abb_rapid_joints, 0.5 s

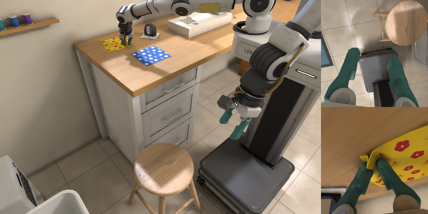R joints 55 90 -38 28 20 52 55, 277 -764 836, -19 -38 -91, 90 -44 0, 5. L joints -12 30 7 116 -4 19 -3, 457 40 922, 24 -11 -97, -42 -91 0, 43. Torso joints 682. Camera 846 219 1332, -48 -58 -66, -77 64 -1
T_ROB_R: MoveAbsJ [54.5,90.2,-37.9,27.6,19.6,52.0,54.9], vmax, fine, tool0;
T_ROB_R: g_MoveTo 5.2;
T_ROB_L: MoveAbsJ [-12.2,30.0,6.8,116.1,-4.2,19.0,-3.3], vmax, fine, tool0;
T_ROB_L: g_MoveTo 42.7;
Set_torso [682.3];

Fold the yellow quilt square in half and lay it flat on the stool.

T_ROB_R: MoveAbsJ [48.6,74.8,-35.8,48.3,20.9,45.7,49.4], vmax, fine, tool0;
T_ROB_R: g_MoveTo 0.0;
T_ROB_L: MoveAbsJ [-12.2,30.0,6.8,116.2,-4.2,19.0,-3.3], vmax, fine, tool0;
